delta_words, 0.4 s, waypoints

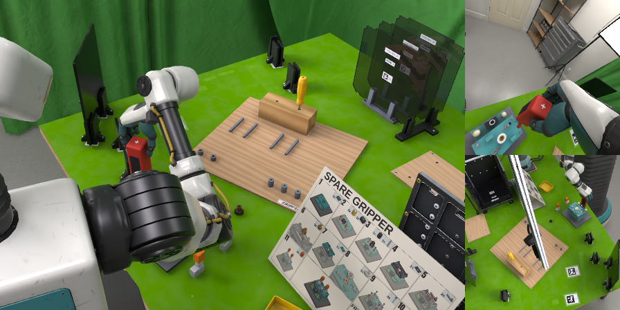R -205 801 941, -1 100 -2, -95 -1 30, 37, tips 21 17 125, 21 70 127, 3 69 126, -12 69 122, -28 71 109. Base. Camera 1088, 2 66 75, 100 -3 0

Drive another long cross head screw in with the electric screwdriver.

R left 1 down 1 away 1 tipaway 0 close 14t500513498i499493499m501493497r500501500l500500500 B500500500
